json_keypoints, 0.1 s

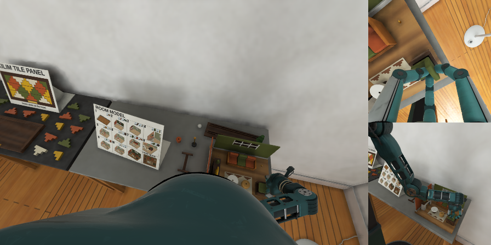R 352 -353 99, 9 -9 -99, -87 -49 -3, 11, tips 0 -10 149, 17 10 153, -9 5 149. Base. Camera 98 18 922, 54 13 -83, 24 -97 0
{"arm": {"points": [340.8, -342.1, 218.2, 365.1, -345.7, 99.7, 338.3, -360.9, 98.7], "thumb": [0.0, -10.5, 148.9], "index": [17.5, 10.1, 152.9], "middle": [-9.0, 5.2, 149.2]}, "base": [0.0, 0.0, 0.000]}

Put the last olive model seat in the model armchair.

{"arm": {"points": [349.6, -342.0, 216.4, 361.8, -349.0, 96.8, 344.4, -358.9, 97.3], "thumb": [0.0, -6.0, 147.2], "index": [0.5, 0.1, 143.8], "middle": [-1.3, 0.7, 144.1]}, "base": [0.1, 0.0, 0.000]}
